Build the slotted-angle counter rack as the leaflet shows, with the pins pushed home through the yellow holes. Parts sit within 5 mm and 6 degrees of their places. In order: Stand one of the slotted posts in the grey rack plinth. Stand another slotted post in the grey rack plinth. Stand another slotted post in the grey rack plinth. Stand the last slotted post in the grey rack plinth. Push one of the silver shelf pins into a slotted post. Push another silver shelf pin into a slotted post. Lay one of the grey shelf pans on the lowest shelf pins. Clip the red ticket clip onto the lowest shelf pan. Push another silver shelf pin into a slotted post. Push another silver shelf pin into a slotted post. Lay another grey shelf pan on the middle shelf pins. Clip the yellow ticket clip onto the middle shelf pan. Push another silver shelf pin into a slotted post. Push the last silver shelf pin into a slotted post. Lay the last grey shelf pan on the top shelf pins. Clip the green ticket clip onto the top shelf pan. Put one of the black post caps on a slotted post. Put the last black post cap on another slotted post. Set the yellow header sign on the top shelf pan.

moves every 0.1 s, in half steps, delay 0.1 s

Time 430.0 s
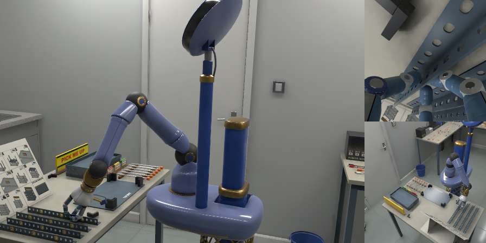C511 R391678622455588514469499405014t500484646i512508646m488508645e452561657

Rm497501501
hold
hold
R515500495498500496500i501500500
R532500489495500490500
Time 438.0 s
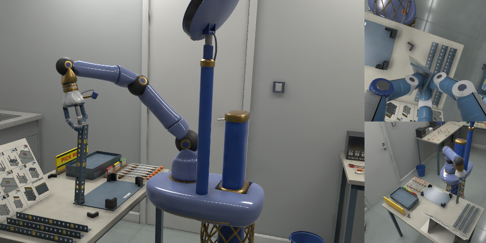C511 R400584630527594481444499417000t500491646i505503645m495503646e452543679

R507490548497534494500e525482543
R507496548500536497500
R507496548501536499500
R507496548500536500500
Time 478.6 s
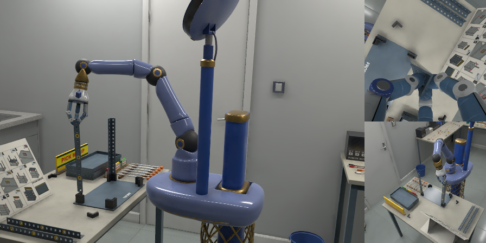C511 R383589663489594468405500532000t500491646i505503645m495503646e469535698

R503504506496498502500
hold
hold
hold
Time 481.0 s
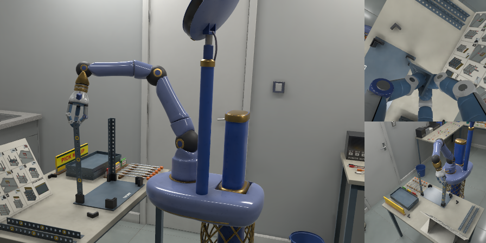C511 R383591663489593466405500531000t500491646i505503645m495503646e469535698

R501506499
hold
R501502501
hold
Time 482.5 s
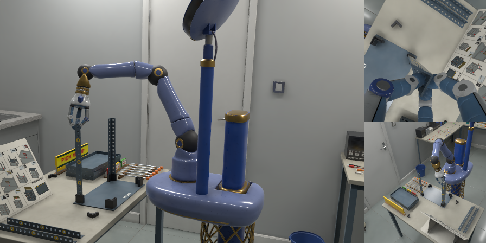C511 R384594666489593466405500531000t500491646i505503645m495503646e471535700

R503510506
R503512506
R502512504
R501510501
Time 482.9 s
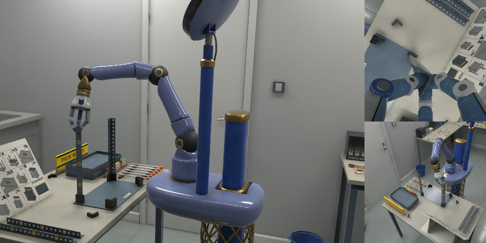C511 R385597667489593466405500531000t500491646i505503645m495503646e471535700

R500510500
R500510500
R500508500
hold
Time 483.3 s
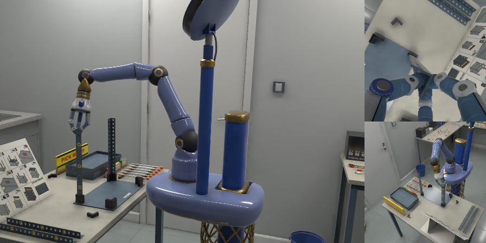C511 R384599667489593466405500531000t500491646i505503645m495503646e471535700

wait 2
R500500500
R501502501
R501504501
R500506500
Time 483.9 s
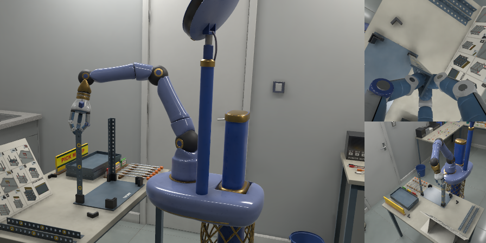C511 R384600667489593466405500531000t500491646i505503645m495503646e471535701

R500506500
R503506500
hold
hold
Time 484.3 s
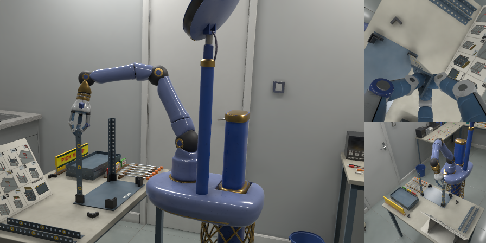C511 R385601667489593466405500531000t500491646i505503645m496503646e471535701

hold
R500502500t500515491i482489486m519489485
R500500500t500499500i499500500m501500500
Ri501500500m499500500
Rt500499500i501501500m499500500
Rt500499499i501500499m499500499
Rt500498499i501501499m499501499
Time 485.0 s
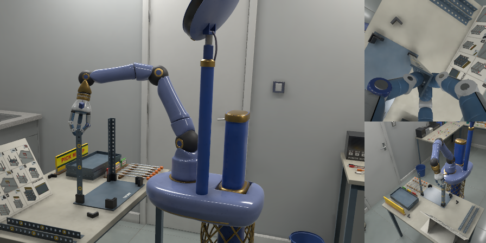C511 R385601667489593466405500531003t500488646i507505646m493505647e471535701

Rt500491500i507504500m491505500
Rt500490500i508504501
Rt500494501
Rt500500501i505502501m496502500
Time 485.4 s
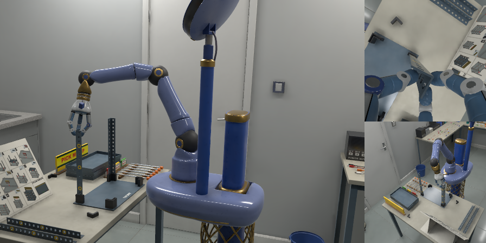C511 R385601667489593466405500531020t500479646i514508646m485509647e471535701

hold
hold
hold
R500496500
R500478500
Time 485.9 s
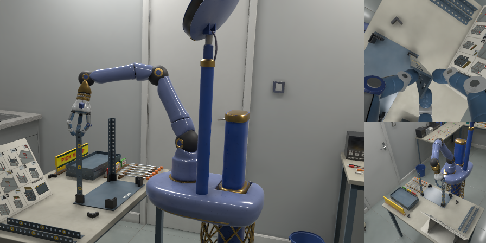C511 R385601667489593466405500531022t500481647i516509646m484510646e471535700

R503458500
R505440489503494503500
R510432471506488503500
R515450443510478504500
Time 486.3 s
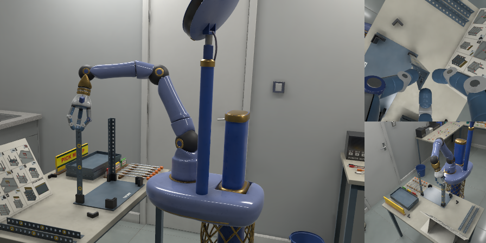C511 R386590665489594467404498528022t500481647i517509646m484510646e472533697

R519476422511468505500e493494475
R520494414513466507500e493496475
R520508420513466507500
R517530426513466507500
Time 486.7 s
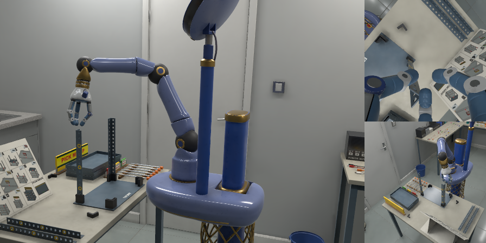C511 R390586649491596474400492505022t500481647i517509646m484510646e471532691

R516552430511468505500
R516564433511468505500
R516566436513468507500
R515566437512468508500
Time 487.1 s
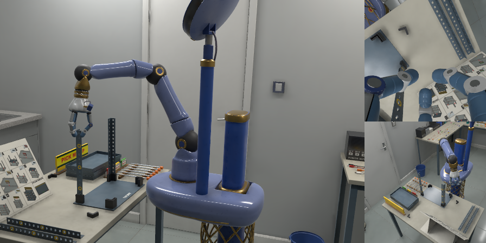C511 R394596636493598480402489482022t500481647i517509646m484510646e469533687

R513566436510468507500
R513566436511470505500
R513566436513468507500
R515568437512468508500e464522471
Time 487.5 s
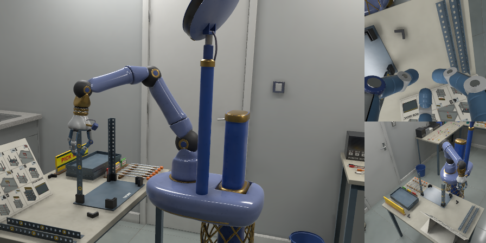C511 R397612623492599488410488458022t500481647i517509646m484510646e463535682

R515568437512470508500
R513568436512468508500
R513566436511468505500
R516566436511468505500
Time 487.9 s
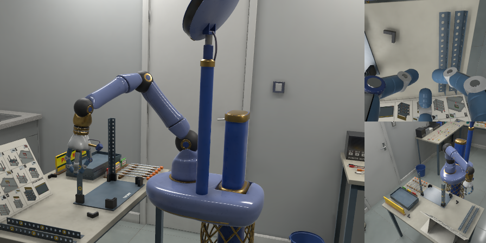C511 R401629608489599496426489434022t500481647i517509646m484510646e453543671

R515568434512468508500
R515566437512470508500
R514568439512470508500
R511574447510468507500
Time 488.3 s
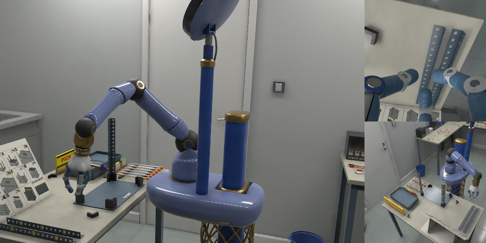C511 R404644594485599502445493417022t500481647i517509646m484510646e447551657

R506580459510470507500e473548453
R501586473510474507500
R498588484509478505500
R498574493504486504500
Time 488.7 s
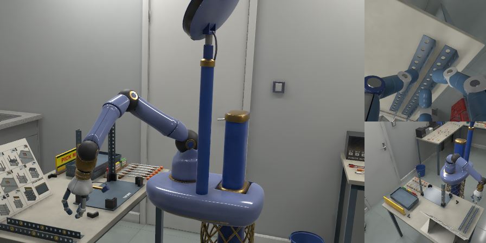C511 R405663586479598507464499407022t500481647i517509646m484510646e441562647

R499552499
R499538501
R499532501
R500526500
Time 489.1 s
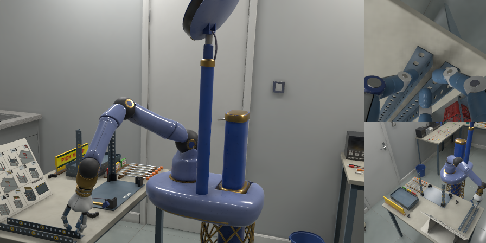C511 R405674586478597507468500405022t500481647i517509646m484510646e440567644

R500518500
R499512501
R499508501
hold
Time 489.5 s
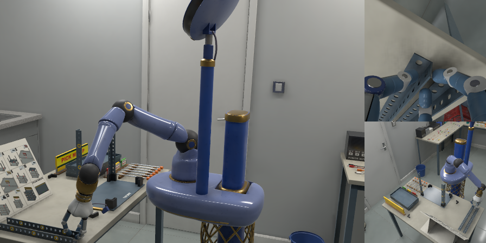C511 R405678586478597507468499405022t500481647i517509646m484510646e439568644

hold
hold
Rt500506500i496498500m504497500
hold
Rt500506500i496498500
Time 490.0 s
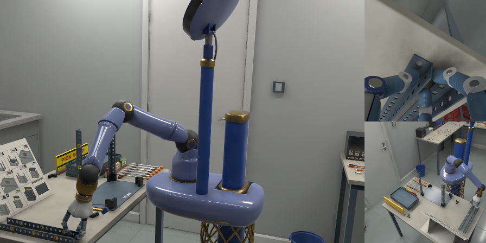C511 R404679586478597507468499405018t500484647i515509646m485509647e439568644

Rt500506500i496498500m505498500
Rt500506500i496498500m504498500
Rt500501500i496498500m504498500
Ri496497500m505497500
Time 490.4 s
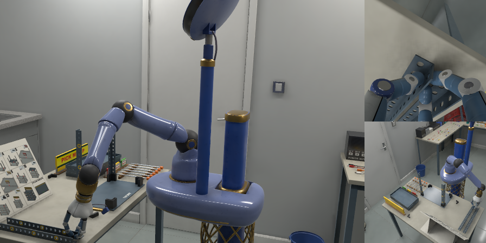C511 R405679586478597507468499405006t500490647i510507647m490506647e439568644

Ri496497500m505497500
Ri495497499m505496499
Rt500507497i493496496m507496496
Rt500519489i480488485m520488484
Rt500529481i469482471m531482470
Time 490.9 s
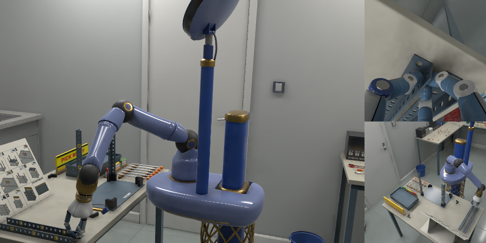C511 R404679586478597507468499405001t500489647i507504647m494504647e439568644

Rt500530478i467480466m534480465
R503490506500496500500i468481467
R503478514500494497500m533480466
R502460527498492496500e500474541
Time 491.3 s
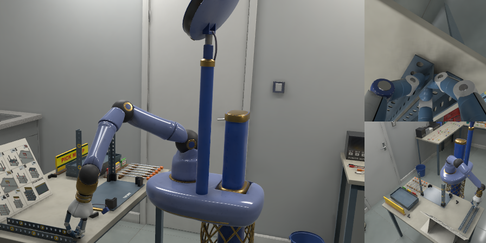C511 R405677587478597506470499405000t500492646i505504645m495504646e439567645

R503444538498486493500t500528480i468480468
R503438547500482492500
R500436550500482492500
R496438551500482492500
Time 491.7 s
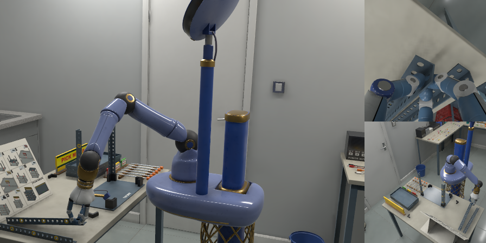C511 R405667594481598503478499402000t500492646i505504645m495504646e440560655

R493440554500482492500
R488440554500482492500
R482438549501482493500
R477436542501484493500e509488549
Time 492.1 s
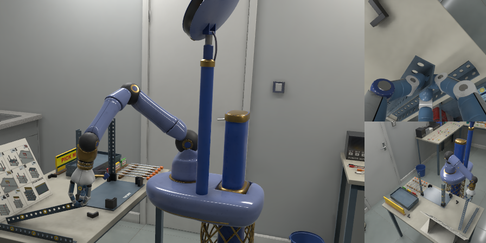C511 R403652607488599500494499400000t500492646i505504645m495504646e444551672

R476432538500486492500
R477428530501490490500
R486424517501494490500
R492422506501498490500
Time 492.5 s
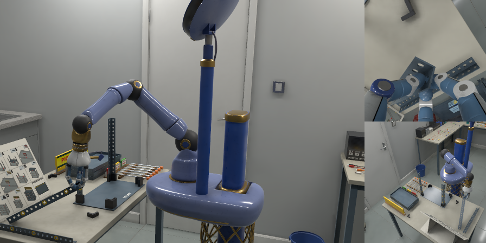C511 R399637614494600499503499400000t500492646i505504645m495504646e446549679

R494420503501500490500
R494422500501500487500
R494422500501500487500
R494424497501500490500e494506483
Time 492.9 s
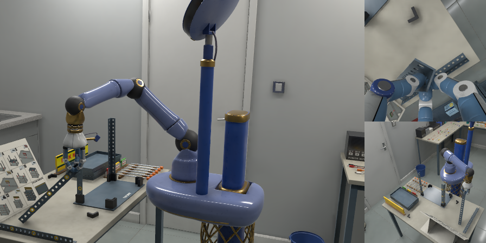C511 R398619614504600499503499400000t500492646i504504645m495504646e447548677

R494420497501500490500
R496422499501500490500
R496422499502500489500
R497430500501500490500
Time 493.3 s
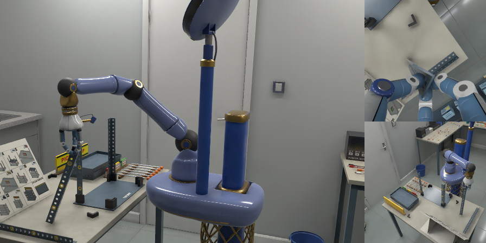C511 R397604614511599499504499400000t500492646i504504645m495504646e446549673

R499446499501500493500
R500468500501500496500
R500486500
hold
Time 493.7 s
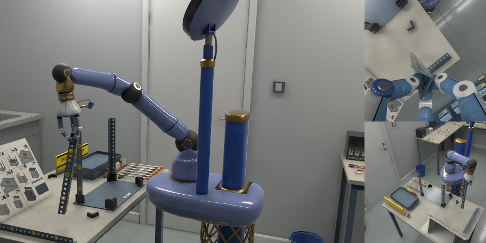C511 R397592614517599500504499400000t500492646i504504645m495504646e445551665

hold
hold
R509494511501496499500
R519488523503490497500
